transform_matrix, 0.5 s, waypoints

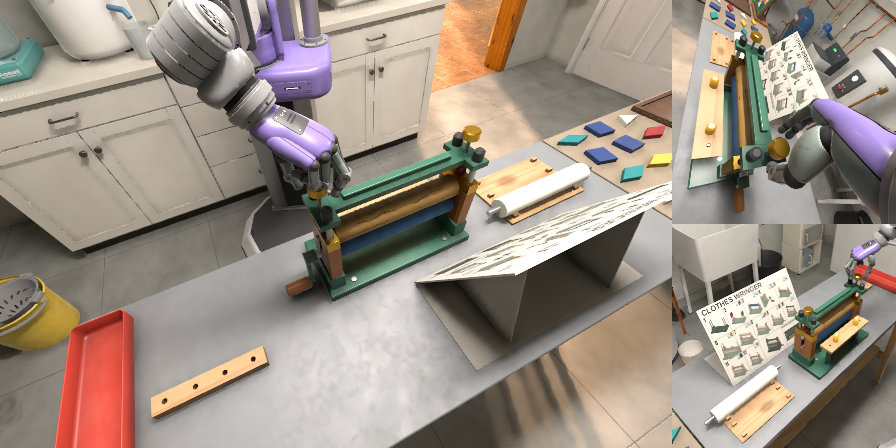R 641 197 274, 0 0 -100, 24 97 0, 46, tips 15 17 122, 23 78 123, 6 78 123, -9 31 79, -18 32 70. Base. Camera 991 240 586, -65 -4 -76, 2 100 -7
matrix: -0.970 0.242 0.000 0.641 0.242 0.970 0.002 0.197 0.001 0.002 -1.000 0.274; gripper: 0.046; thumb: 0.015 0.017 0.122; index: 0.023 0.078 0.123; middle: 0.006 0.078 0.123; ring: -0.009 0.031 0.079; little: -0.018 0.032 0.070
base: 0.000 0.000 0.000

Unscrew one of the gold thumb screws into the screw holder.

matrix: -0.659 0.752 -0.001 0.640 0.752 0.659 -0.002 0.198 -0.001 -0.002 -1.000 0.274; thumb: 0.014 0.016 0.122; middle: 0.006 0.077 0.123; ring: -0.009 0.031 0.078; little: -0.018 0.032 0.071
